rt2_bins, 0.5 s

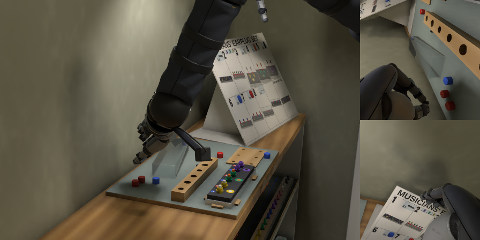R 550 46 345, 0 0 -100, 100 0 0, 96, tips 15 -12 123, 21 106 124, 4 106 125, -13 107 122, -28 104 102. L 494 472 72, 65 17 -74, -30 95 -4, 0, tips 15 -39 125, 16 -56 126, 7 -43 68, -10 -41 60, -22 -41 54. Camera -274 1198 446, 65 -71 -27, -74 -68 3

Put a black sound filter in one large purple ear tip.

0 128 128 128 128 128 128 0 128 128 128 128 128 128 128 128 128 128 128 128 128 128 128 95 85 129 128 129 122 255 128 128 128 128 128 128 128 128 128 128 128 128 128 128 128
